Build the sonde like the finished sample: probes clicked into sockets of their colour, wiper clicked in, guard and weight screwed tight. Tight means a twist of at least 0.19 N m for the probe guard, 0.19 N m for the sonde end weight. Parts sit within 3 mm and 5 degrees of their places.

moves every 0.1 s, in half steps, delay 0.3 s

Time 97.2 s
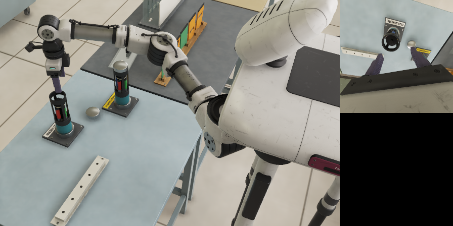C546 R417738514499600500488500599075e507695510

R537524540500462500500
R534530537500462500504
R531536533500462500500
R528540530500460500500e532518516
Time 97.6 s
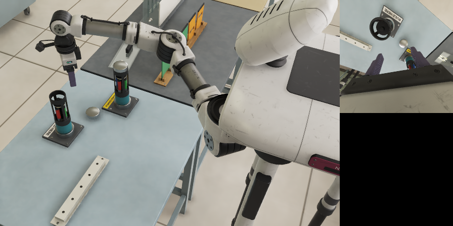C546 R426741523500600500460500592075e515696515

R526544529500460500500e528520515
R524548526500460500500e525524513
R519554522500462500500e521530512
R518554519501462498504e516528509
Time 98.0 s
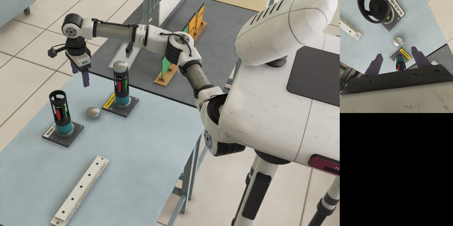C546 R432749529500600500435499576079e521701518

R514556513500462500500e514530508
R510556511500460500500e508526506
R506558507500460500500
R503558503500462500504
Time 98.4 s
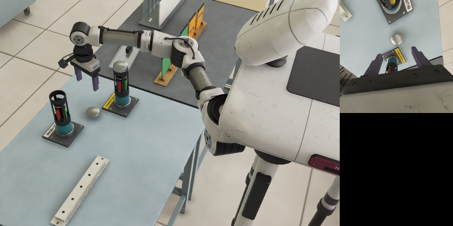C546 R435759533500600500418500558079e524706520

R502558501500462500497
R499560502500462500500
R499562502500468500500
R500566500500476500500e496530498
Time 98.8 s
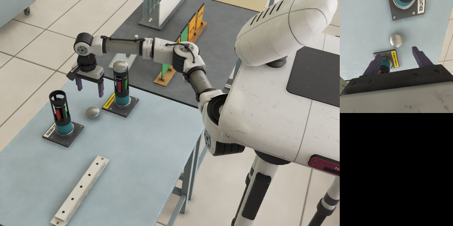C546 R437773534500600500404500529083e526714521

R500564500e495526498
R500556500502496501500e496522498
R500538500
R500518500
